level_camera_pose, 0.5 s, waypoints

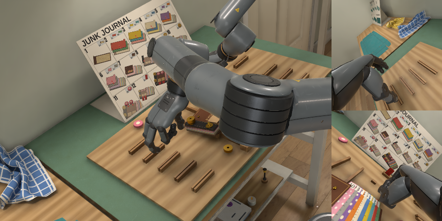R 41 725 1061, -5 100 5, -77 -7 63, 0, tips 35 45 86, 23 36 119, 6 43 75, -13 40 67. L -88 641 728, 5 99 13, 77 -12 63, 74, tips 17 -1 124, 28 -92 125, 6 -90 125, -13 -40 67. Base. Camera 1581, -9 61 79, 99 14 0
R510681515495600505423493563000t500500500i500500500m500500500r500500500 L478660432505599513577488563074t500500500i500500500m500500500r500500500 B500500500

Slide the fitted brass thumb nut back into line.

Rt490499496i501508504r500500501 L481661439500600500547500588060t499492500i500508500m500507500r500500501
